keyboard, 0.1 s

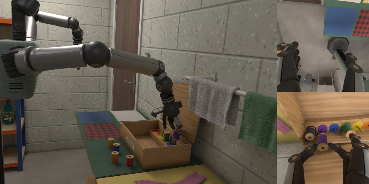R 201 389 1068, 33 94 11, -33 0 95, 27, tips 0 -23 145, 23 78 145, 0 21 146, -23 87 141. L -426 185 1710, 0 100 0, 33 0 -94, 126, tips 0 76 145, 23 -74 147, 0 -74 147, -23 -74 147. Base. Camera 527, 1 20 98, 100 -6 0

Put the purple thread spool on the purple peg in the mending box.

R> f2 x15
